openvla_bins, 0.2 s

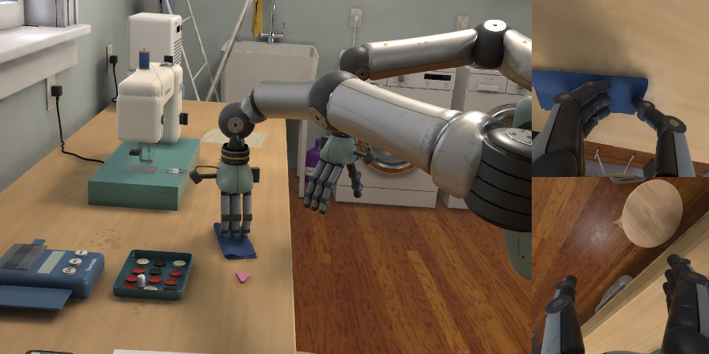R 161 46 1471, -6 95 30, -72 17 -67, 126, tips 0 -75 145, 23 74 147, 0 74 147, -23 74 147. L -73 106 1414, -6 95 31, -21 -32 93, 29, tips 0 24 145, 23 -22 146, 0 -22 147, -23 -22 147. Camera 556, 7 -95 -30

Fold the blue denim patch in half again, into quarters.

128 128 128 128 128 128 255 128 128 128 128 128 128 128 128 128 128 128 128 128 130 129 128 128 128 60 128 128 128 128 128 128 128 128 128 128 128 128
